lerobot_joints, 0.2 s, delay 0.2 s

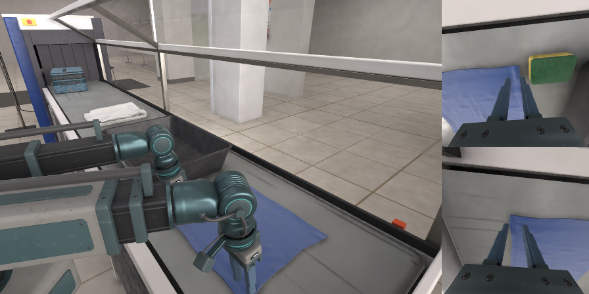R joints 71 19 18 3 -83 -26, 219 -607 47, 10 -10 -99, 71 71 0, 30. L joints -57 126 127 -2 -82 12, 429 -405 48, 10 -10 -99, 71 70 0, 20. Torso joints 545. Camera -139 -611 529, 90 13 -42, 13 -99 -1
{"right_j1.pos": 70.6, "right_j2.pos": 18.9, "right_j3.pos": 18.1, "right_j4.pos": 3.4, "right_j5.pos": -82.7, "right_j6.pos": -25.8, "right_grip.pos": 37, "left_j1.pos": -57.2, "left_j2.pos": 126.0, "left_j3.pos": 127.0, "left_j4.pos": -1.8, "left_j5.pos": -81.6, "left_j6.pos": 12.1, "left_grip.pos": 25, "t1.pos": 544.7}

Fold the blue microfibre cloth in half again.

{"right_j1.pos": 70.6, "right_j2.pos": 19.0, "right_j3.pos": 18.2, "right_j4.pos": 3.4, "right_j5.pos": -82.7, "right_j6.pos": -25.8, "right_grip.pos": 37, "left_j1.pos": -57.2, "left_j2.pos": 126.4, "left_j3.pos": 127.4, "left_j4.pos": -1.8, "left_j5.pos": -81.7, "left_j6.pos": 12.1, "left_grip.pos": 25, "t1.pos": 592.8}
